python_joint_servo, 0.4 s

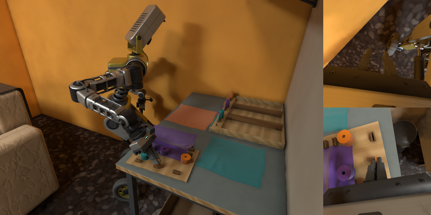R joints 94 142 -103 109 89 -45 -9, 165 -641 781, 53 -25 -81, -44 -90 0, 3. L joints -62 15 0 125 0 -69 20, 30 288 510, -8 14 -99, 11 -98 -15, 30. Torso joints 265. Base. Camera 173 -1263 1321, 2 90 -44, 100 -3 -1
right.servo_j([1.634, 2.487, -1.803, 1.906, 1.554, -0.785, -0.155])
right.gripper.move(0.003)
left.servo_j([-1.087, 0.254, -0.003, 2.183, -0.005, -1.196, 0.343])
left.gripper.move(0.030)
torso.move(0.265)
base.move(0.000, 0.000, 0.000)

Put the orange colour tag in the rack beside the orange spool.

right.servo_j([1.552, 2.485, -1.605, 1.965, 1.626, -0.899, -0.094])
right.gripper.move(0.004)
